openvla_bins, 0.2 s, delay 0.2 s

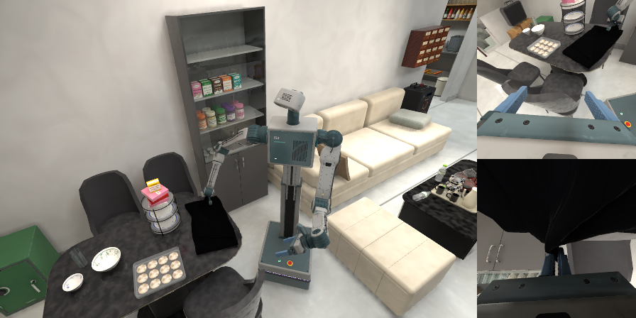R -275 295 2086, -20 18 96, -92 31 -24, 5. L 222 449 1224, -75 39 54, 47 -25 84, 110. Camera 2162, -8 -83 -55

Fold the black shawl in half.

128 128 128 128 128 128 10 128 128 128 128 128 128 255
